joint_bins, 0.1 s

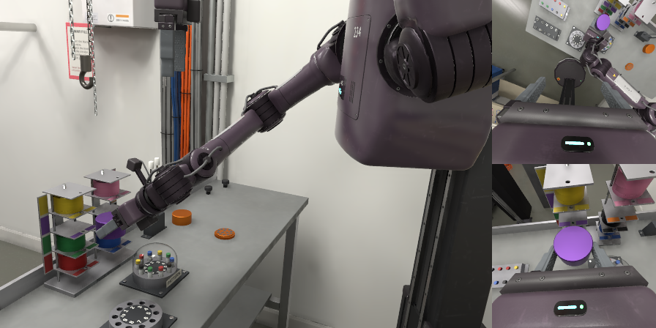R joints 45 33 -82 89 2 -73 -83, 602 -156 985, 71 -30 -64, -39 -92 -1, 66. L joints 160 -4 -136 95 -28 65 -162, 443 -31 1364, 0 0 -100, 0 -100 0, 110. Torso joints 919. Base. Camera 312 738 1424, -1 -96 -29, -100 -1 6

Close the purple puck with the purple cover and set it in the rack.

128 126 131 119 125 135 127 130 128 128 128 128 128 128 128 255 128 128 128 128
